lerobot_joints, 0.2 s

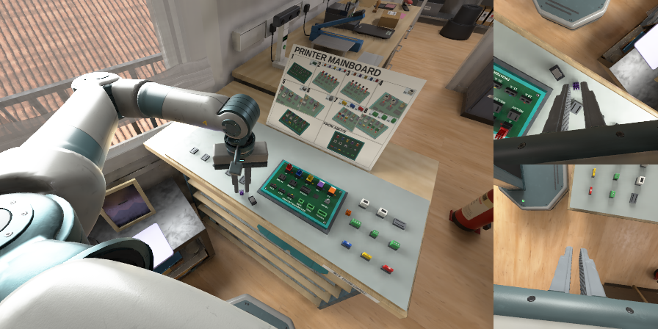R joints 109 74 -83 143 -66 101 -9, 343 -340 1088, 0 0 -100, 99 -16 0, 13. L joints 72 48 -82 135 -102 95 -64, 427 203 891, 0 0 -100, -51 86 0, 19. Torso joints 705. Base. Camera 123 33 1425, 56 28 -78, 45 -90 0
{"right_j1.pos": 109.0, "right_j2.pos": 73.9, "right_j3.pos": -82.9, "right_j4.pos": 143.3, "right_j5.pos": -66.2, "right_j6.pos": 100.7, "right_j7.pos": -8.9, "right_grip.pos": 10, "left_j1.pos": 72.3, "left_j2.pos": 48.0, "left_j3.pos": -81.9, "left_j4.pos": 135.1, "left_j5.pos": -102.1, "left_j6.pos": 94.5, "left_j7.pos": -63.7, "left_grip.pos": 15, "t1.pos": 705.0, "forward.pos": 0.0, "left.pos": 0.0, "turn_left.pos": 0.0}

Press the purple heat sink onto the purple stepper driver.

{"right_j1.pos": 109.0, "right_j2.pos": 73.8, "right_j3.pos": -82.9, "right_j4.pos": 143.3, "right_j5.pos": -66.2, "right_j6.pos": 100.7, "right_j7.pos": -8.9, "right_grip.pos": 10, "left_j1.pos": 70.7, "left_j2.pos": 48.1, "left_j3.pos": -82.8, "left_j4.pos": 134.2, "left_j5.pos": -104.3, "left_j6.pos": 93.6, "left_j7.pos": -64.2, "left_grip.pos": 15, "t1.pos": 705.0, "forward.pos": 0.0, "left.pos": -0.1, "turn_left.pos": 0.0}
